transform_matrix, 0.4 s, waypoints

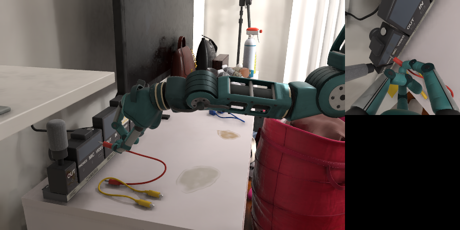R 616 -220 100, 51 -32 -80, -68 42 -60, 14, tips 0 29 104, 7 4 148, -7 4 148. Base. Camera 688 456 405, -28 -90 -33, -96 30 0
matrix: -0.527 -0.680 0.510 0.616 -0.850 0.417 -0.322 -0.220 0.007 -0.603 -0.798 0.100; gripper: 0.014; thumb: 0.000 0.029 0.104; index: 0.007 0.004 0.148; middle: -0.007 0.004 0.148
base: 0.000 0.000 0.000

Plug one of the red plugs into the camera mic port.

matrix: -0.547 -0.736 0.400 0.622 -0.837 0.479 -0.264 -0.218 0.003 -0.479 -0.878 0.060; gripper: 0.000; index: -0.001 -0.001 0.143; middle: 0.003 -0.002 0.141
